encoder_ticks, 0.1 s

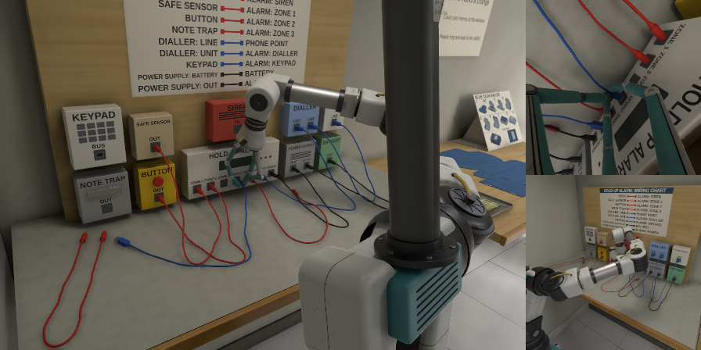R joints 126 52 -103 88 -90 81 -137, 702 -270 51, 33 -4 -94, 94 -12 33, 21, tips 0 -19 167, 12 -13 195, -3 -14 192. Torso joints 175. Base. Camera -79 362 495, 68 -63 -39, -66 -75 5
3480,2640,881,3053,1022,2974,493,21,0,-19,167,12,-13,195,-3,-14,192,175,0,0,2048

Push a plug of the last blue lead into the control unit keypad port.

3475,2635,882,3034,1015,2963,484,6,0,-19,167,2,-1,195,8,3,193,175,0,0,2048
